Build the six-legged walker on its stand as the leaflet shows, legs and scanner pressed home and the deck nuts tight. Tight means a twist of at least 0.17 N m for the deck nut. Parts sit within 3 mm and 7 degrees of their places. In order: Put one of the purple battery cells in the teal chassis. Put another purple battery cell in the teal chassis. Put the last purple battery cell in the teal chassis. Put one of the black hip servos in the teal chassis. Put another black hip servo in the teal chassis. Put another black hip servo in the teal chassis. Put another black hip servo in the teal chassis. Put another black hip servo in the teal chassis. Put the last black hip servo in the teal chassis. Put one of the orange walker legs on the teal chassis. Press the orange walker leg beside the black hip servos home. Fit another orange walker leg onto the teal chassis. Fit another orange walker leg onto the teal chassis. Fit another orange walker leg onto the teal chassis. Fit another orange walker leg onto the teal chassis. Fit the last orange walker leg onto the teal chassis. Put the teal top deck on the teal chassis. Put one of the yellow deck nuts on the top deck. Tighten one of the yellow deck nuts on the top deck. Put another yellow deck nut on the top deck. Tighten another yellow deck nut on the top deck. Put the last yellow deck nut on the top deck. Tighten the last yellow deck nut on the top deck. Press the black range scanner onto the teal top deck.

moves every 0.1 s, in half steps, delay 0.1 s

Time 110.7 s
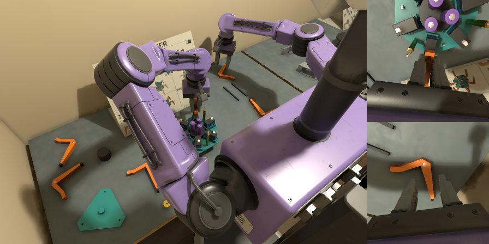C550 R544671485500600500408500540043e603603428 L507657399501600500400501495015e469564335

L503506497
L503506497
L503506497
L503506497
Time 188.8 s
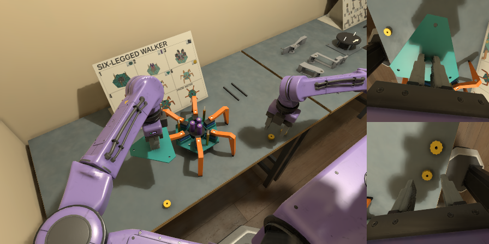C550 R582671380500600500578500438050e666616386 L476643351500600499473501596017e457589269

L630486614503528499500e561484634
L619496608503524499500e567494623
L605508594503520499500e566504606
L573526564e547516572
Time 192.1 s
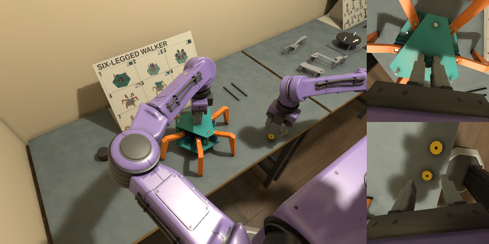C550 R582671380500600500578500438050e666616386 L508652379500600500495500600017e473590303

R499544502500486500500 L500496500
R499556502500486500500 L500472500500500500500
R499548502 L500448500
R500532500 L500450500
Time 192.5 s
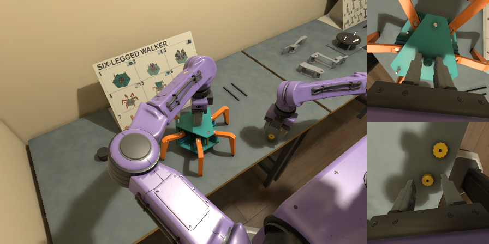C550 R582678381500600500582500443050e666618386 L508649379500600500495500600027e473589303

R500520500
hold
hold
L500500500
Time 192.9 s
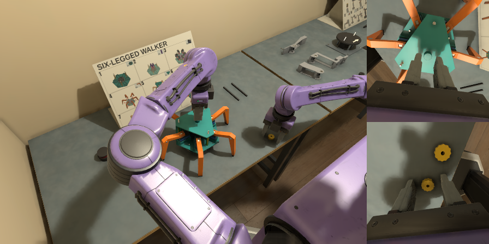C550 R582681381500600500583500444050e666619386 L508644379500600500495500600027e474586302

R501500498500500500462
hold
hold
hold
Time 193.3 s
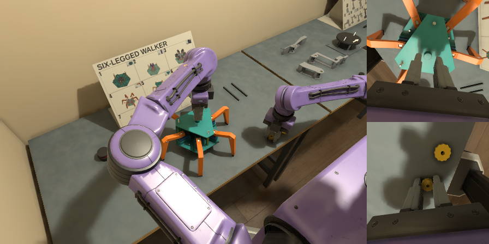C550 R582681381500600500583500444023e666619386 L508644379500600500495500600027e474586302

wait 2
R498464499 L492482480500488500523
R494428498500496500500 L483468458500472500500e476478460
R477392494500482500500e477474517 L470472428500444500500e461470431
R457384489500462500500e451478530 L461494406500420500500e454470414
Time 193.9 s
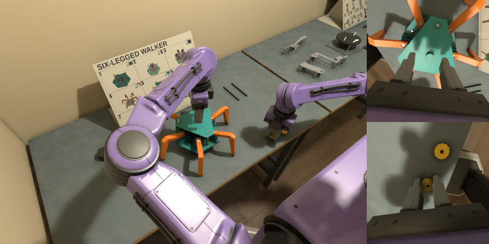C550 R582676381499600500583501444023e666617386 L507642377500600500489500599050e473584300

R432394482501436498500e418486541 L456514395500402500500e454472401
R412414479501414498500e393490545 L455524393498396499500e459476399
R396436476501402498500e375498541 L457530394499394497500e466484399
R389448473500398500500e368502532 L457530394499396497500e471490396
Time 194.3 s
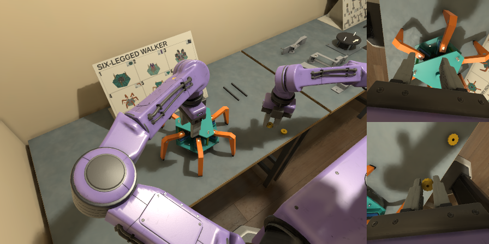C550 R572658378500600500596500473023e654614392 L500642360499600501441499581050e465579284

R385458472499398502500e366506520 L458532392498396499500e474496393
R384462469499396502500e366510508 L458530392498396499500e480502393
R384466469499396502500e365510497 L459532394498394499500e485510393
R383466471499398502500e367512485 L458534396498394499500e488522390
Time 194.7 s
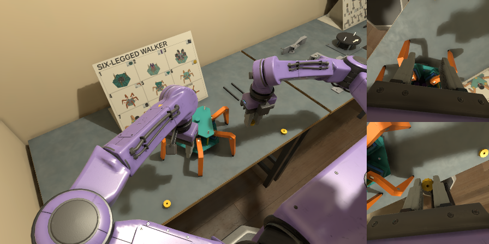C550 R553650374500600500594500534023e631614397 L492648342500600501405499531050e460578265

R383468471499398502500e373506476 L460542397498396499500e492536391
R383470471501400503500e379494470 L463550402498400499500e495548394
R385480470501406503500e387486464 L467568414498418499500e498560410
R393494473501418503500e403486462 L474582429497440501500
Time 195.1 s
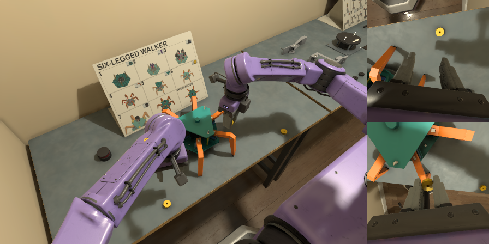C550 R532644369501600499556500583023e608615393 L485655324500600501405500469050e458584246

R422514481499446502500e435500468 L484582454497466501500
R454528492499472502500e468510482 L493570476
R484526498e492516493 L498544493
hold
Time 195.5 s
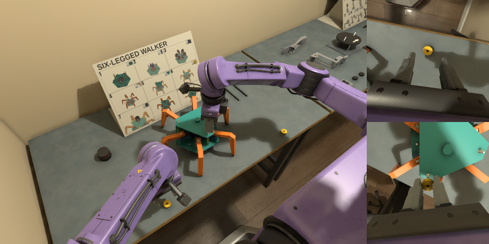C550 R517645365501600499521500598023e594613388 L481668315500600500417500445050e458592237

hold
hold
hold
hold
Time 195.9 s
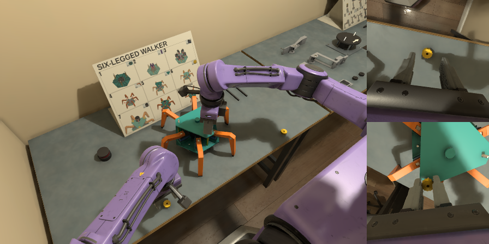C550 R517647365500600499521501598023e594615387 L482671314500600500417500444050e457593238

hold
R502502501502500501500
R502506501
R501510498
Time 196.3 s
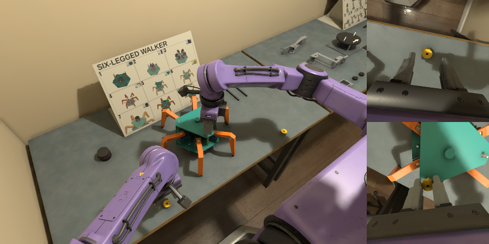C550 R517647365500600500521500598023e594615388 L482671314500600500417500444050e457593238

R500514500
R500514500
R500514500
R500514500
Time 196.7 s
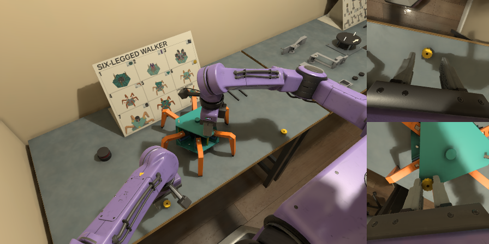C550 R517649365500600500521500598023e594616387 L481671314500600500417500444050e457593238

R501514498
R500514500
R500514500
R500518500
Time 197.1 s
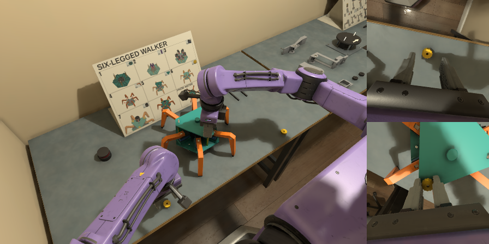C550 R517651365500600500521500598023e595617387 L482671314500600500417500444050e457593238

R500522500
R499500502
hold
hold
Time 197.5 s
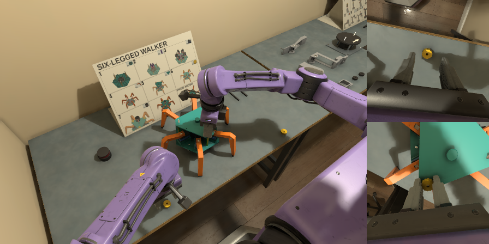C550 R517651365500600500521500598023e595617387 L482671314500600500417500444050e457593238

hold
hold
hold
R500500500500548500500e501486503
R500500500500598500500
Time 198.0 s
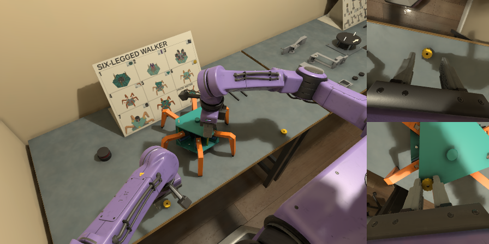C550 R517651365500600500521500598023e595617387 L482671314500600500417500444050e457593238

R500500500500636500500e511448512
R500500500500646500500e507448509
R500500500500648500500 Le501504498
R500500500500646500500
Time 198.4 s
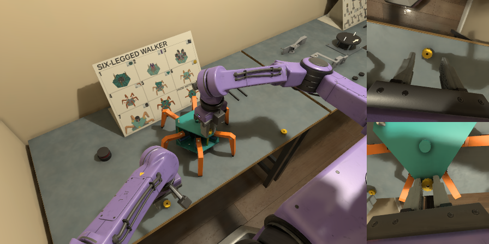C550 R517651365500600500584500555023e596610389 L482671314500600500417500444050e457592238

R500500500500646500500
R500500500500646500500e504440499
R498500499500648500500
R498500499500648500500e502448494
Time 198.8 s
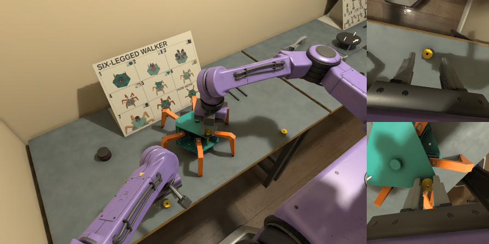C550 R517651365500600500595500470023e597600390 L482671314500600500417500444050e457593238

R498500499500648500500
R498500499500646500500e501452492
R497500501500646500500
R497500501500646500500e499448485
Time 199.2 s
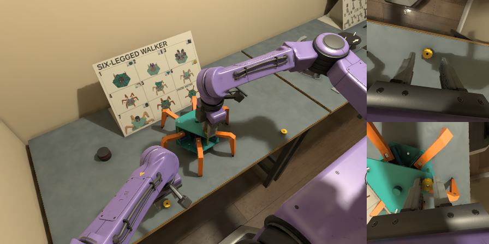C550 R517651365500600500536500407023e597590388 L482671314500600500417500445050e457593238

R497500501500648500500e498448482
R497500501500648500500
R497500501500648500500e496446475
R497500501500646500500
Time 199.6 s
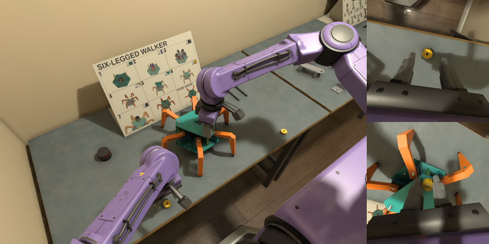C550 R517651365500600500451500413023e597581385 L482671314500600500417500444050e457592238

R497500501500646500500e494448470
R497500501500646500500
R499500502500648500500e492450463
R499500502500648500500
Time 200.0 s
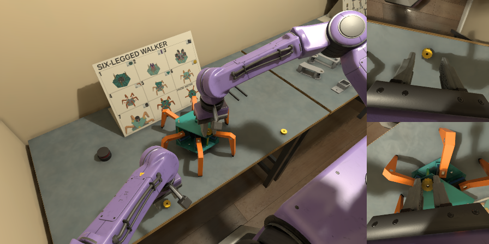C550 R517651365500600500401500483023e596572380 L482671314500600500417500444050e457592238

R499500502500646500500
R499500502501638498500e475432419
R499500502501598498500
hold
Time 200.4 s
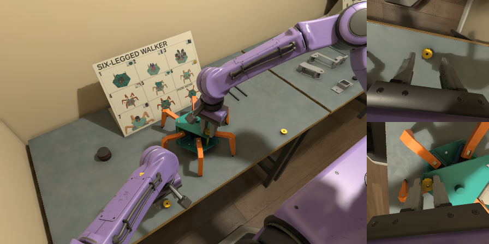C550 R517651365500600499423500564023e593562371 L482671314500600500417500444050e457593238

hold
R499500502500502500500
hold
hold
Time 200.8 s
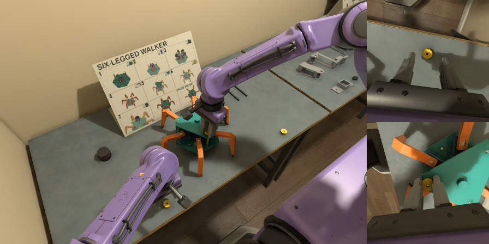C550 R517651365500600499432500574023e592558366 L482671314500600500417500444050e457593238

R499500502501496498510e495494490
R499500502500484500509e494492487
R499500502500444500500
R499500502500400500500
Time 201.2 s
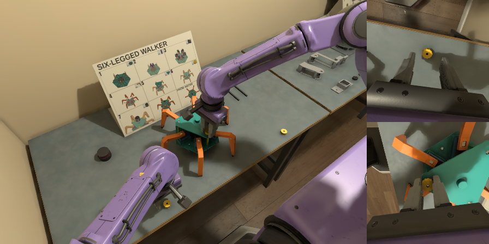C550 R517651365500600499429500571023e591557364 L482671314500600500417500444050e457593238

R499500502500368500500e513534547
R500500500500358500500
R500500500500356500500e515546554
R500500500502356501500
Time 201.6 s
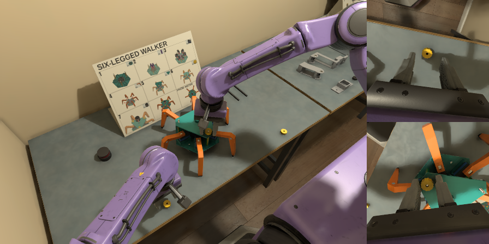C550 R517651365500600499400500502032e593561370 L481671315500600500417500444050e457593238

R500500500500358500500e514554550
R500500500500358500500
R502500501500358500500e511558542
R502500501500356500500
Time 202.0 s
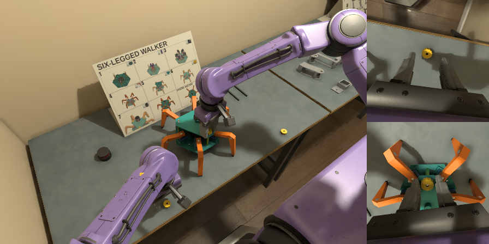C550 R517651365500600500433500425032e595570379 L481671314500600500417500444050e457593238

R501500498500356500500e508556532
R501500498500356500500
R500500500500356500500e504556525
R500500500500356500500
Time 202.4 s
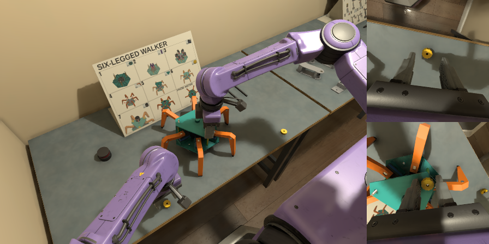C550 R517651365500600500514500401032e597579385 L481671314500600500417500444050e457592238

R500502500500358500500e502560520
R500500500500358500500
R500502500500358500500e502556513
R500500500500356500500
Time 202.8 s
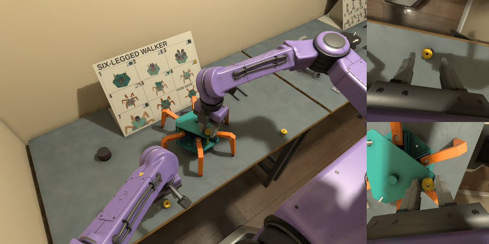C550 R517651365500600500585500447032e597589388 L482671314500600500417500444050e457592238

R500500500499356502500e499554508
R500500500499356502500e498554506
R500500500499356502500e499558504
R500500500500356500500 Le500498500
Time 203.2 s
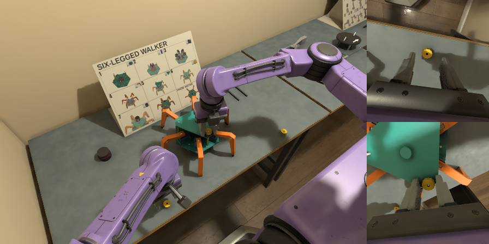C550 R517651365500600499595500530032e597598389 L482671314500600500417500444050e457593238

R500500500500358500500e494552498
R500500500500366500500
R500502500502406501500e497538497
R500500500502450501500
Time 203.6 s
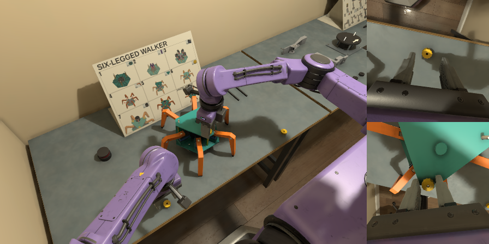C550 R517651365500600499542500591032e596607389 L481671314500600500417500444050e457592238

R501500498
hold
hold
R500500500500504500477
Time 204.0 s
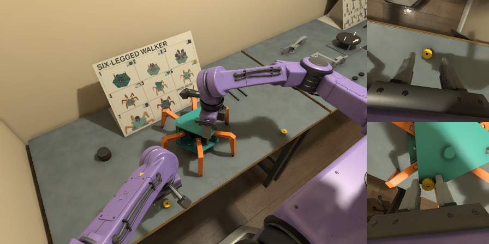C550 R517651365500600500529500596032e596610389 L481671314500600500417500444050e457592238

R500500500500516500500
R500500500500556500500
R500500500500600500500e505466504
R500500500500632500500
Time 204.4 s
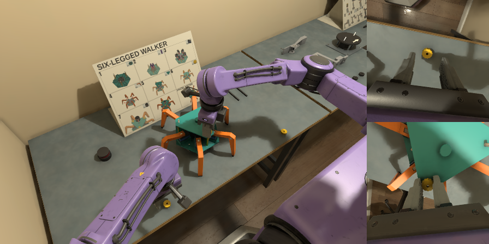C550 R517651365500600500546500589023e596608389 L482671314500600500417500444050e457592238

R500500500500644500500e504454501
R500500500500646500500
R500500500500646500500e505450498
R500500500500646500500
